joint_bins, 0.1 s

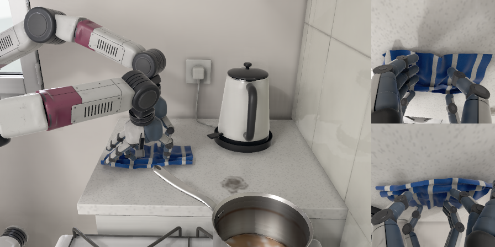R joints 120 8 76 51 125 73 34, 722 18 944, 0 39 -92, -100 -8 -3, 72, tips 0 -50 145, 23 102 129, 0 39 147, -23 102 129. L joints 139 -5 20 53 -13 -71 -157, 723 94 941, -2 -4 -100, 100 7 -2, 54, tips 0 37 145, 23 -36 147, 0 -35 147, -23 -35 146. Torso joints 120. Camera 843 -807 1416, -2 91 -41, 100 2 0

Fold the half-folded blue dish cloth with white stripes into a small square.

128 128 128 128 128 127 128 121 128 130 128 128 128 128 128 128 128 128 128 128 127 128 128 128 128 128 128 112 128 128 128 128 128 128 128 128 128 128 128 128 128
